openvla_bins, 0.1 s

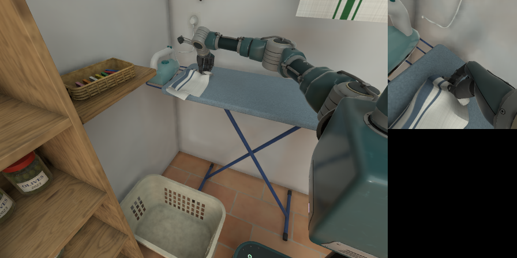R 39 -305 1033, -7 74 66, 33 -61 72, 0, tips 15 42 123, 20 57 126, 4 59 125, -13 52 122, -27 53 110. Camera 1320, 0 -78 -63

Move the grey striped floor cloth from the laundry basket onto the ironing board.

129 127 129 128 128 128 0 128 128 128 128 128 128 128 128 128 128 128 128 128 128 128
